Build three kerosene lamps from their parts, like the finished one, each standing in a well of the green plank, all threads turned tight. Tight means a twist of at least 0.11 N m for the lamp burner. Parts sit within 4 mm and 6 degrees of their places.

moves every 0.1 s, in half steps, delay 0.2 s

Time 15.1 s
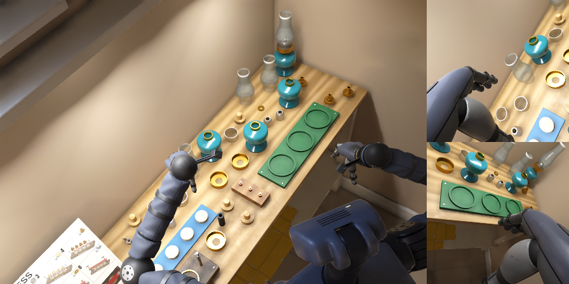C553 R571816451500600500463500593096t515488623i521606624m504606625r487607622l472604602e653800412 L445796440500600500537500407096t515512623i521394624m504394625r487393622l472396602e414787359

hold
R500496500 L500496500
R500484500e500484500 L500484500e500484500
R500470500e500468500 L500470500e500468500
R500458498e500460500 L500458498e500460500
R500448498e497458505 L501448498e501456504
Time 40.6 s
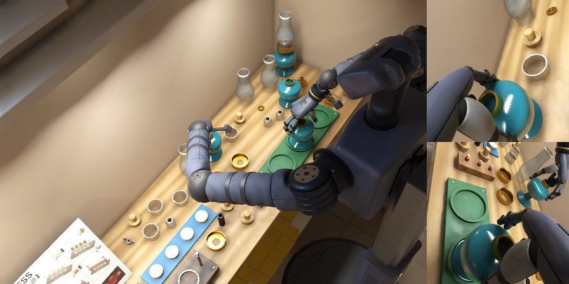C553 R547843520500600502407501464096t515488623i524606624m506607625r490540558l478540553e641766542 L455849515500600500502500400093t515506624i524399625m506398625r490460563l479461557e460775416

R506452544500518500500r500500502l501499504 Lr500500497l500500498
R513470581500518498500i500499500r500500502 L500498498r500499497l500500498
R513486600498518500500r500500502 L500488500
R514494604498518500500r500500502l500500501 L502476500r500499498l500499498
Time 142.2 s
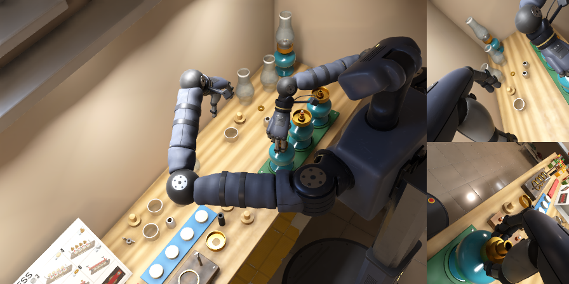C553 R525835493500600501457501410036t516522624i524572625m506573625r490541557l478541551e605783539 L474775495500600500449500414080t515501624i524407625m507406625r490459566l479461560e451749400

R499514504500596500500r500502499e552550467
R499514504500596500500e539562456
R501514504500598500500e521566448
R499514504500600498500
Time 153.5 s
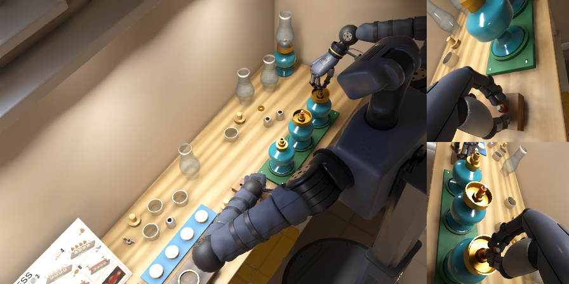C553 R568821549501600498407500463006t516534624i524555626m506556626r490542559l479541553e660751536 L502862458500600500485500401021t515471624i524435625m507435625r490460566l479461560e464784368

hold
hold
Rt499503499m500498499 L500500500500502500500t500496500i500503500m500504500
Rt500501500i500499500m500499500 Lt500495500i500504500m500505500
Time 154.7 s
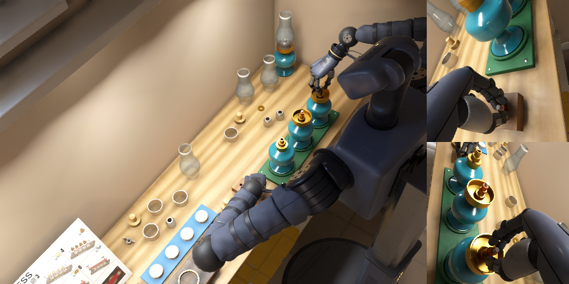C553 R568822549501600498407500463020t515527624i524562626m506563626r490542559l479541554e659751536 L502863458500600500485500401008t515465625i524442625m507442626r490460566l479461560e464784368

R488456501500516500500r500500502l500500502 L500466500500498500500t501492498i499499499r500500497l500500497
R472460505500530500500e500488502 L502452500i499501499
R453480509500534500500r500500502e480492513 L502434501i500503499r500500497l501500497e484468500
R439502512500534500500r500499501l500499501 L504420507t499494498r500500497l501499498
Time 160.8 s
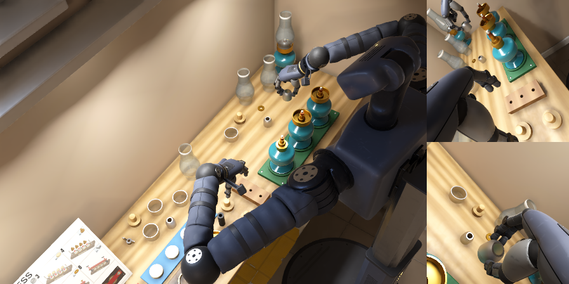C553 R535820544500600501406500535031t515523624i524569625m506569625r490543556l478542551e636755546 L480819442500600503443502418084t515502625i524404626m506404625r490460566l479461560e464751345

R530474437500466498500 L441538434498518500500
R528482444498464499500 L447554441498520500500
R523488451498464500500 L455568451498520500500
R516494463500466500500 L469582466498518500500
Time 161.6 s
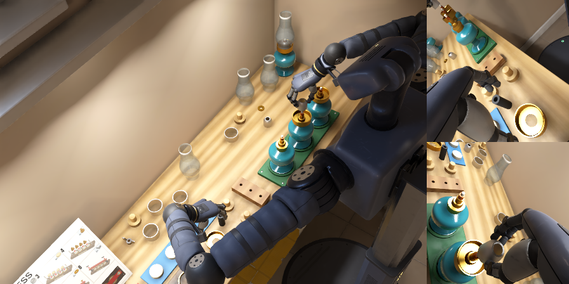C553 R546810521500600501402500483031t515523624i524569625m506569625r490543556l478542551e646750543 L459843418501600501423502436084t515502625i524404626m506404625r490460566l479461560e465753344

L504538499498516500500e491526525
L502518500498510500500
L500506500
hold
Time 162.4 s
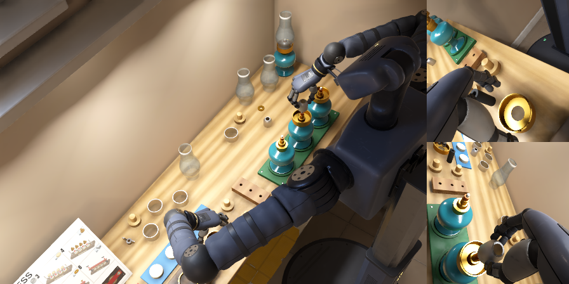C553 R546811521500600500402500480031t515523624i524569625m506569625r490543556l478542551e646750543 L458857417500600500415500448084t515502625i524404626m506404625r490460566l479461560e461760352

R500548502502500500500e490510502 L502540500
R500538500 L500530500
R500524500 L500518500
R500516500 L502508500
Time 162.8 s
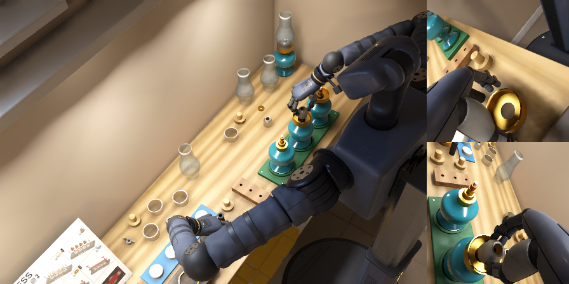C553 R546822521501600500402501480030t515523624i524569625m506569625r490543556l478542551e645753543 L459867417500600500415500448084t515502625i524404626m506404625r490460566l479461560e461765355

R502512500 L502502500
R502510500 L500500500
R500510500
R500508500
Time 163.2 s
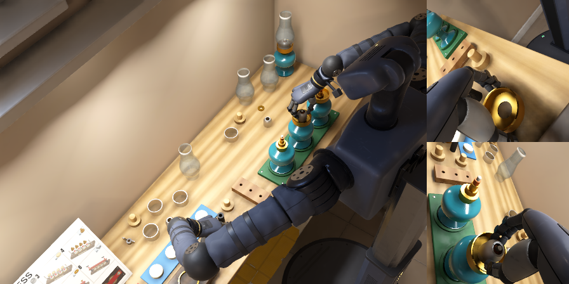C553 R546825521501600501402501480030t515524624i524569625m506569625r490543556l478542551e644755543 L459868416500600500415500448084t515502625i524404626m506404625r490460566l479461560e461766356

hold
hold
Rt501506499i500497500m500497499 Lt500497500i500502500m500504500
R500500500500498500500t500502500i500499500m500499500 Lt500489500i500510500m500512500
Rt500499500i500501500m500501500 Lm500512500
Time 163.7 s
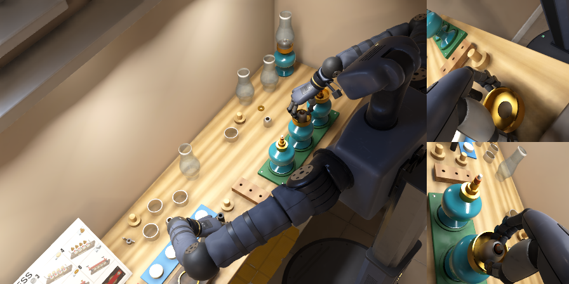C553 R546826521501600501402501480030t515524624i524569625m506569625r490543556l478542551e644755544 L459868416500600500415500448084t515502625i524404626m506404625r490460566l479461560e461766356

R502496500t500498500i500502500m500502500 Lt500490500i500510500m500510500
R502486500t500497500i500503500m500503500 Lt500501500i500497500m500501500
R500470500500502500500t500497500i500503500m500503500 Lt500495500i499498500m500502500r500500499l500500499
R500454500m500504500r500499501l500499501 Lt500490500i499500500m500504499r500500497l501500497
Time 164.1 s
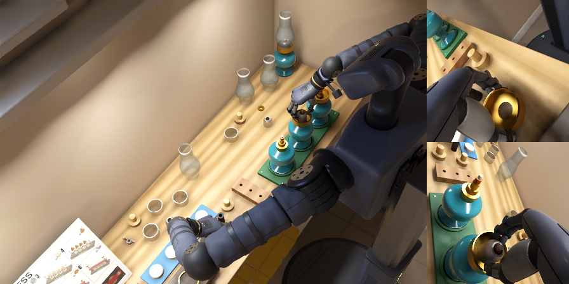C553 R546826521501600500402501479034t515522624i524571625m506570625r490543556l478542551e644755543 L459868416500600500415500448067t515495625i524413626m506414626r490460566l479461560e461766356

R495446503r500499502 L500498500t500488500i499504500m500505499
R473460523500494500500i500501500r500498506l501498505 L500484500i500505500m500507499r500500497
R448482547500488500500r500499504l501499504 L500468500t500489500i500505500m500508499r500500497l501500498
R434506559500486500500r500497504l501499506 L503450503500494500500l500500498
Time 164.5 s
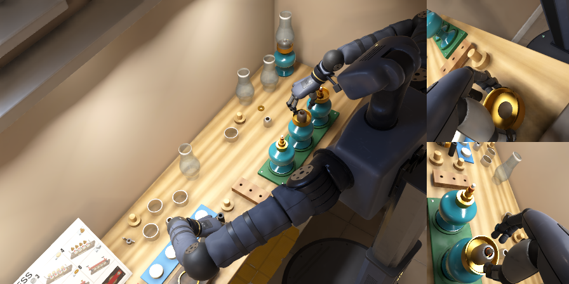C553 R546817521501600501402501480040t515519624i524574625m506574625r490542557l478541551e645752543 L459868416500600500415500448067t516494625i523412626m506413625r490460564l479461557e461766356

R430526562500488500500r500499505e428512517 L506434507500488500500r500500497l500500498
R436540558500488500500i499500500l500499504e429518513 L512418516500486500500r500500497l500500498
R443548553500488502500r500501503l500500502e434524507 L522406524500484500500
R449558547500488502500l500500501 L533406535500484500500r500499497l500499498
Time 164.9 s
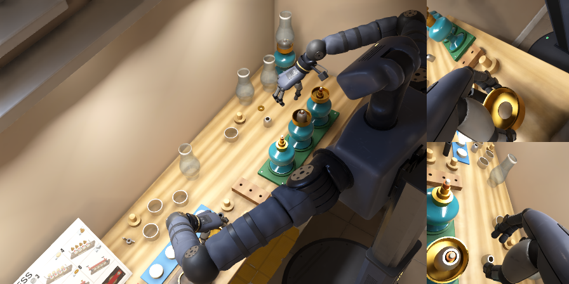C553 R532818533501600500404501471041t515519624i524574625m507575625r490539563l479540558e632753547 L459858417500600500417500444066t516494625i524412626m506413625r490460561l479461555e462760351

R455568544500486502500 L539414544500486500500
R461580536500486500500 L546424555500486498500
R470584530502488500500 L551432560501484498500t499489500r499499499l500499499
R482578519502488501500 L554440565502484500500
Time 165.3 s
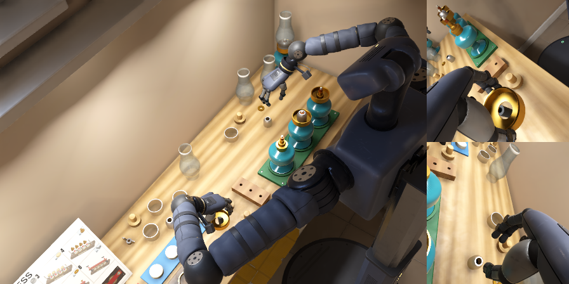C553 R521830544500600500408500461041t515519624i523575625m507575625r490540566l479539560e617761548 L466837424499600500424499435066t516494625i524412626m506413625r491459557l479460552e464753345

R490568511502488501500 L559446568500484500500
R497554505502488501500 L564452571500484498500r500498499l500499499e477510542
R499538502500488502500 L565460575500486498500e471510552
R500520502500492500500 L566466577500486500500e470516563
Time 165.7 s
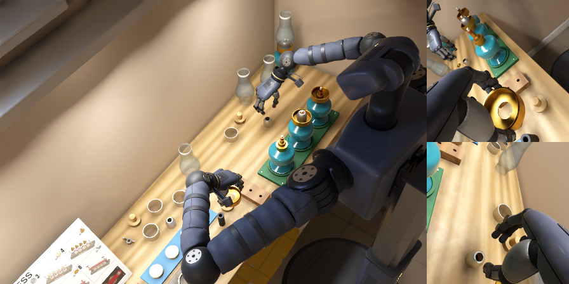C553 R516848548501600500412500453041t515519624i523575625m507575625r490540566l479539560e607772544 L478824439499600500433500426066t515494625i524413626m506413625r490458557l478459552e462753348

L566470577500484500500e470518575
L567474577500484498500
L570478578501484498500
L568482578502484500500
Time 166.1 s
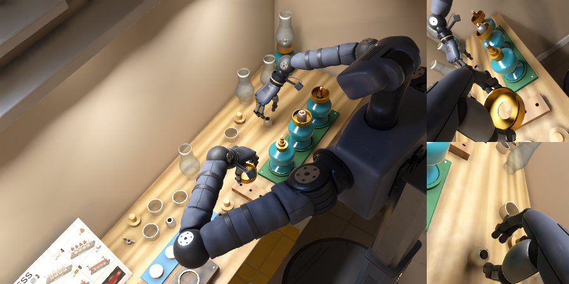C553 R515853549500600500415500447041t515519624i523575625m506575625r490540566l479539560e604775542 L493816456499600500441499419066t515494625i524413626m506413625r490457556l478458551e456756362

R500500500 L568486578500484500500
L568492580500484500500
L568496578500484500500
L562500570502484500500t501489500e516520603
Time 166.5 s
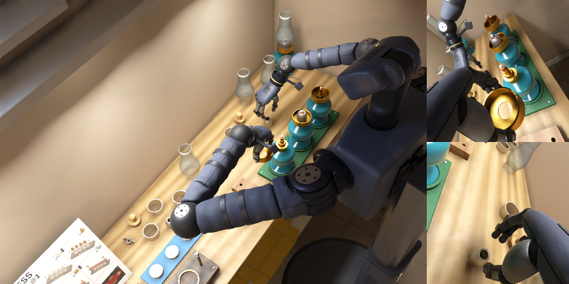C553 R515853549500600500415500447041t515519624i523575625m506575625r490540566l479539560e604775542 L508812473500600500451500413066t515494625i524413626m506413625r490457556l478458551e452762386

L551502558502484500500
L537506543500484500500
L527510527500486500500
L513508513502492500500
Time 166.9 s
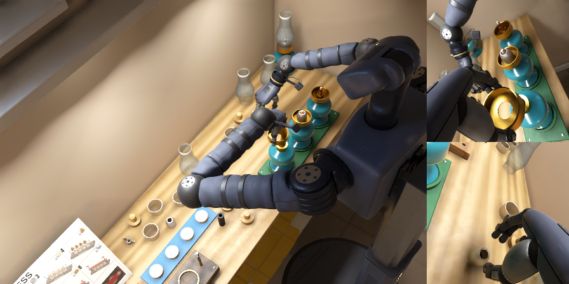C553 R515853549500600500415500447041t515519624i523575625m507575625r490540566l479539560e604775542 L521812489500600500462500408066t515494625i524413626m506413625r490457556l478458551e455767409

hold
hold
hold
R500522500t500497500i500503500m500503500 L500522498
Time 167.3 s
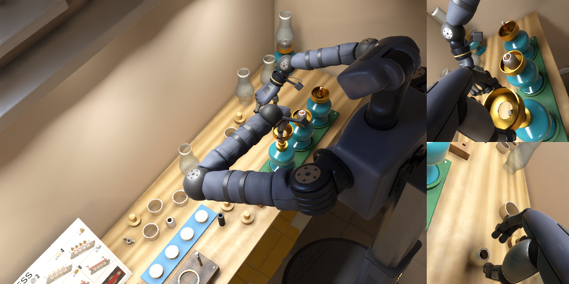C553 R515853549500600500415500447041t515519624i523575625m507575625r490540566l479539560e604775542 L525813493500600500468500405066t515494625i524413626m506413625r490457556l478458551e458770415

R500546500 L498546500498500499500
R500552500e482524486 L498554500
R500546500e483518488 L500550500
R500534500t500499500 L500538498
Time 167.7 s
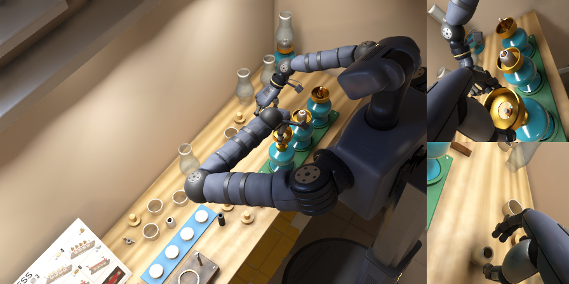C553 R516858549500600500415500447045t515517624i523577625m507577625r490540566l479539560e603778541 L525818493501600500468500405066t515494625i524413626m506413625r490457556l478458551e459772414

R500520500 L500524498
R500508500 L500516500
L500514500
L502512500
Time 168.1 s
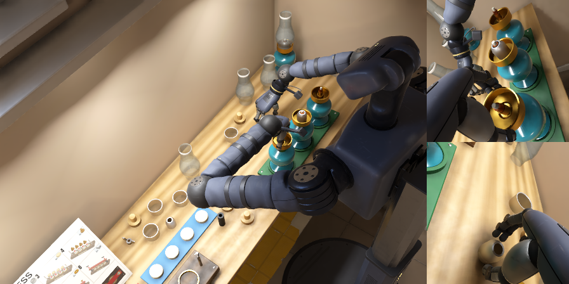C553 R515866549500600500415500447047t515516624i523577625m507578625r490540566l479539560e599782538 L525827493501600499468500405066t515494625i524413626m506413625r490457556l478458551e460777412

L500512500
hold
hold
Rt500505500i500496500m500496500 Lt500492500i500503500m500506500
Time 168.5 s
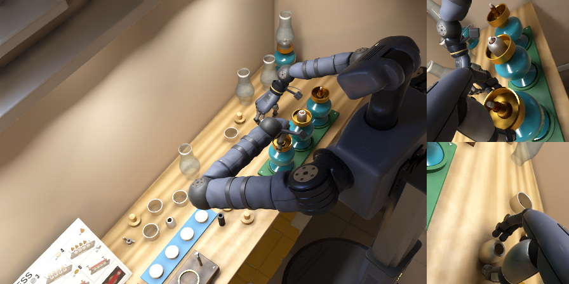C553 R515866549500600500415500447047t515516624i523577625m507578625r490540566l479539560e599782538 L525830493501600499468500405066t515494625i524413626m506413625r490457556l478458551e461778412

R500500500500502500500t500512500i500488500m500488500 L500500500500498500500t500497500i500501500m500502500
Rt500512500i500488500m500488500 Lt500501500i500499500m500499500
Rt500508500i500492500m500492500 L501498498t500502500i500498500m500498500
Rt500503499i500500499m500500499l500500499 L501484498t500503500i500496500m500497500
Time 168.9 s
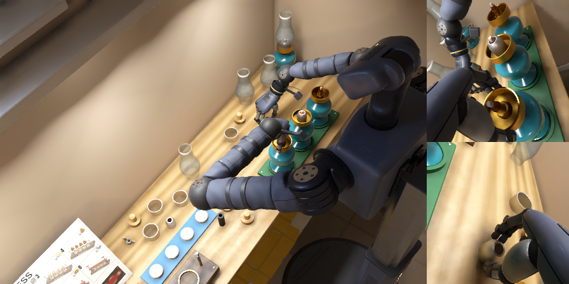C553 R515866549500600500414500448033t515523625i524570626m507571626r490540566l479539560e599782538 L525830493501600500469500405067t515495625i524412626m506413625r490457556l478458551e461779412

Rt501508497i499499498m500499498r500500497l500500497 L500468500500502500500t500504500i500496500m500496500
Ri499499499l501500497 L500452500t500503500
R500498500t501510498i499495499m499495499r500500497 L493442497t500502500m500496500r500501502l500501501
R500486500t500508499i500494499r500500497l501501498 L463454482500498500500t500501500i500499500r500502506l501502505
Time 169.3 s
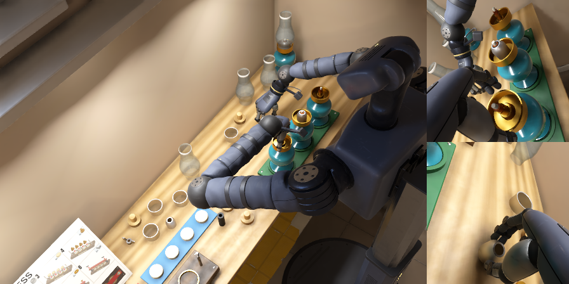C553 R515866549500600500414500448031t515524624i523570625m507570625r490540564l478539558e600782538 L525825493501600500468500405075t515498625i524408626m506409625r490457556l478458551e460777412

R500470500500498500500m500494499l501500498 L429474461t500501500i500499500r500502504l500502504e469460429
R501452498t500509499r500500497l500500498 L413486453500498498500r500503504l501502506
R503438497r500500497l500500498 L408494452500496498500r500501505
R510424498 L410500451500496500500l501500504
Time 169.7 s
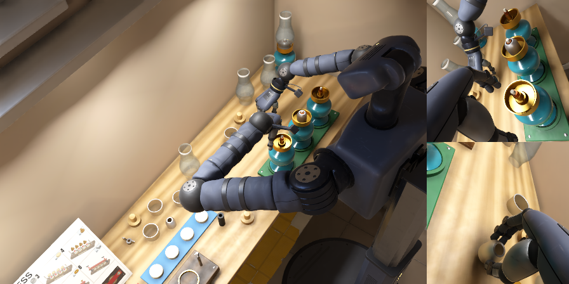C553 R516861549500600500415500447030t515524624i524569625m506569625r490540561l479540555e601780540 L514817488501600500469500405079t515500625i524407626m506406625r490459560l478460555e455770405

R518414500r500501497l500501498e539446526 L413502453500496502500r500499503l500500502
R529410501 L413504455r500500502l500500501
R537412499 L413506455500496500500r500500501
R545416500r499501499l500501499 L411508453
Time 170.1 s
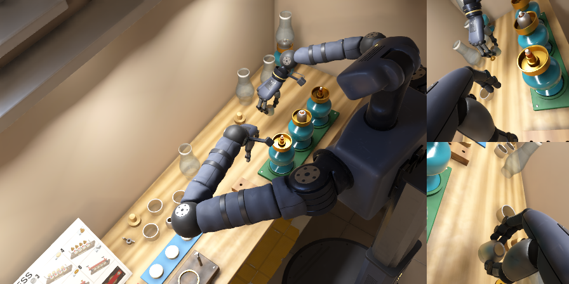C553 R518844549500600501415500447030t515524625i524569625m506569625r490541558l479540553e608771545 L494816477501600500472500404079t515500625i524407626m506406625r490460565l479461559e453763384

R553422500 L411510453498496500500
R564430499 L411512455e511478444
R572440501t501510498i499496500r500502499 L413514455500496500500e513482452
R579448502 L413516455e513486458
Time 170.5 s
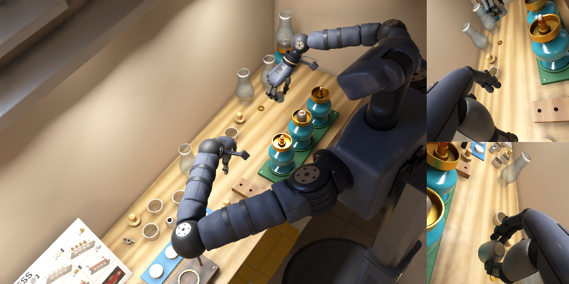C553 R529826548500600501415500447030t515524625i524569625m506569625r490542556l478542551e621761547 L474818467501600500475500403079t515500625i524407626m506406625r490460566l479461559e455759368

R584456501 L413518453500498502500
R586462500 L411520455500496502500
R586470500 L413526455
R580480500 L415530454498496500500
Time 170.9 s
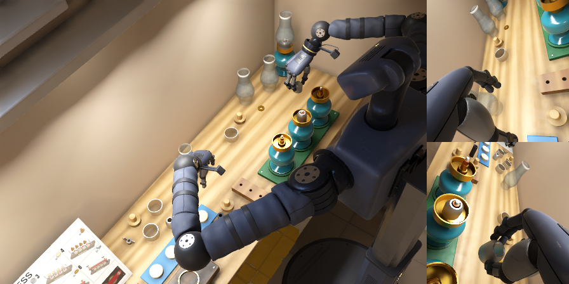C553 R547814549500600501415500448030t515524625i524569626m506569625r490543556l478542551e639755545 L454822457501600500477500403079t515500625i524407626m506406625r490460566l479461559e457755358

R568488500 L418534456
R553494500 L419538460500498502500
R537498501 L420546459500496502500
R519500502 L425556462
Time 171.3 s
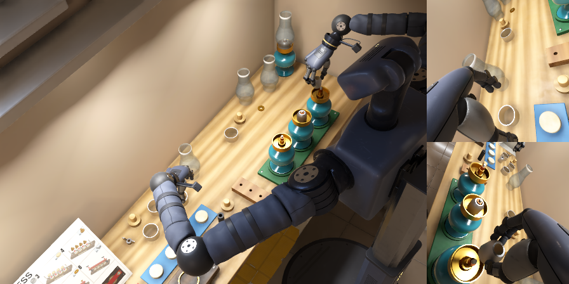C553 R564810549500600500415500448030t515524625i524569626m506569625r490543556l478542551e655751539 L435829447501600500480500402079t515500625i524407626m506406625r490460566l479461559e459756355

L434564466500496500500e494524526
L451566475
L467562483499498502500
L484554492499496502500
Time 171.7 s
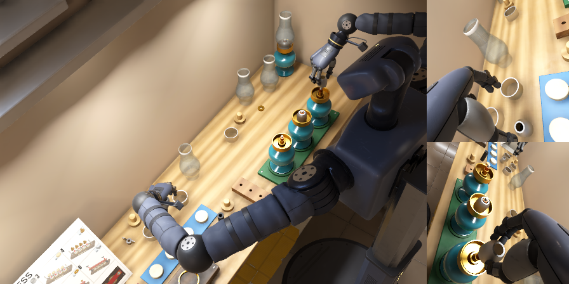C553 R568810549500600500415500447030t515524625i524569626m506569625r490543556l478542551e659750537 L420842439501600500483501401079t515500625i524407626m506406625r490460566l479461559e458761359

L493538496500496502500
L500520498
hold
hold
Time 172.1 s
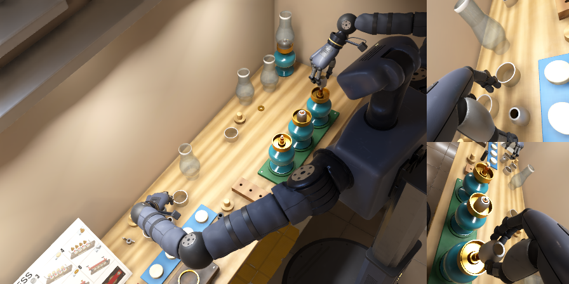C553 R568810549500600500415500447030t515524625i524569626m506569625r490543556l478542551e659750537 L416852437500600500485500401079t515500625i524407626m506406625r490460566l479461559e458767364

hold
R500522500 L501522498t500497500i500503500m500504500
R500544500498500499500 L503544495t500489500i500510500m500512500
R500552500 L503552495i500510500m500512500
R500550500e493508504 L500546498t500490500i500510500m500512500
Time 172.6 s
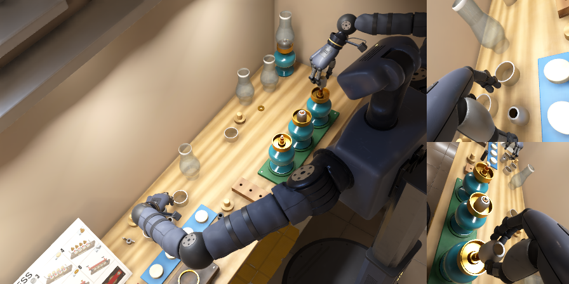C553 R568812549500600500415500447030t515524625i524569626m506569625r490543556l478542551e659750537 L416854437500600500485500401078t515500625i524407626m506406625r490460566l479461559e458769364

R500538500e495502503 L500534500t500497500i500504500m500505500
R500524500 L502520500t500497500i500504500m500504500
R501516498 L500508498t500497500i500503500
R500512498
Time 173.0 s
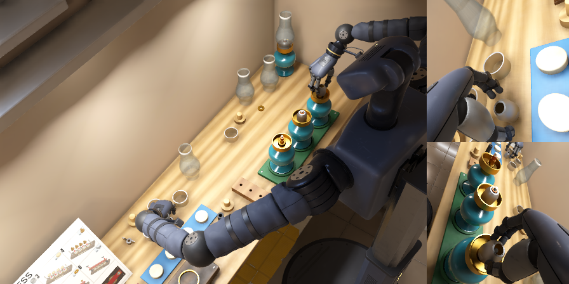C553 R568823549501600499415500447030t515524625i524569626m506569625r490543556l478542551e657752538 L417865436500600500485500401053t515488625i524419626m506421626r490460566l479461559e459775368

R500512500 Li500502500m500502500
R500510500 Lt500493499i500504499m500503499r500500498l500499498
R500506500 Lt500499500i500500499m500499500r499500500l501500500
L502500500i500499500r500500501
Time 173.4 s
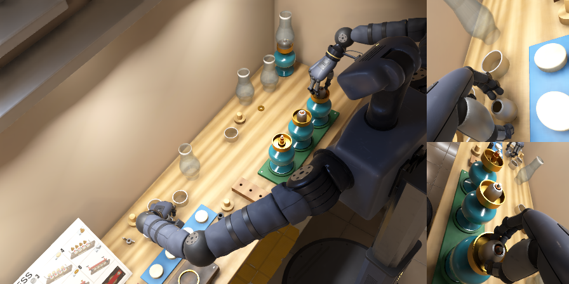C553 R568826549501600499415500447030t515524625i524569626m506569625r490543556l478542551e656753538 L417866436500600500485500401048t515486625i524422626m506423625r490460566l479461559e459775369

Lr500500501l500500501
hold
Rt501507499m500497499 Lt500495500i500504500m500504500
R500500502500502500500t500502500i500499500m500499500 Lt500487500i500512500m500512500
